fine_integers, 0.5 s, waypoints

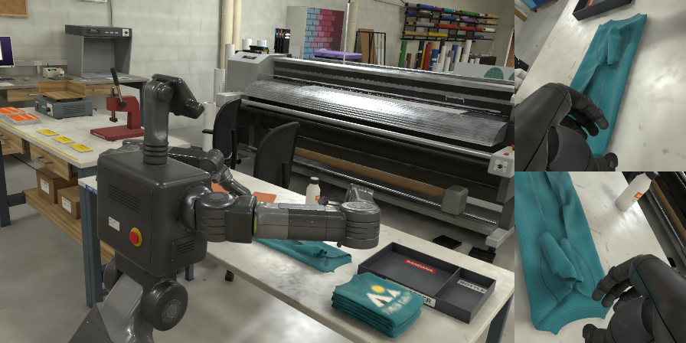R 551 -249 113, 0 1 -100, 69 72 1, 29, tips 15 25 124, 21 69 125, 4 69 125, -13 68 121, -27 71 109. L 441 98 113, 0 0 -100, -70 71 0, 29, tips 15 -25 124, 21 -69 125, 4 -69 125, -13 -69 122, -28 -71 109. Base. Camera -656 -939 778, 71 63 -31, 67 -74 6
55067,-24945,11311,11740,29130,127,2855,1509,2518,12412,2115,6869,12500,396,6876,12526,-1296,6846,12121,-2747,7074,10879,44092,9791,11282,-11926,29052,22,2895,1482,-2485,12411,2110,-6867,12510,377,-6894,12536,-1290,-6893,12158,-2765,-7105,10877,0,0,0

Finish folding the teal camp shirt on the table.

54894,-24871,11395,11743,29094,140,2842,1503,2529,12412,2117,6851,12496,393,6882,12523,-1294,6852,12118,-2801,7001,10964,43928,9858,11331,-11937,29041,1,2929,1479,-2497,12411,2116,-6890,12506,372,-6875,12468,-1285,-6927,12218,-2761,-7111,10874,5050,-772,19
